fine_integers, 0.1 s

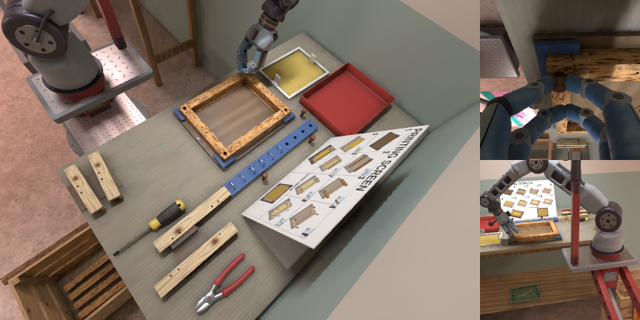R 588 469 889, 0 -49 -87, 100 0 0, 8, tips 18 -12 146, 18 12 145, -18 10 144, -18 1 142. Base. Camera 1036 -15 1505, -27 35 -90, 65 75 10
58799,46897,88947,19365,19410,-5050,780,1848,-1189,14572,1843,1191,14539,-1842,1040,14357,-1842,124,14225,0,0,0

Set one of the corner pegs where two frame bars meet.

58778,46799,88247,19365,19401,-5052,0,1900,1971,12606,1842,-3187,11268,-1842,-2635,11771,-1842,3485,11352,-7,0,-1
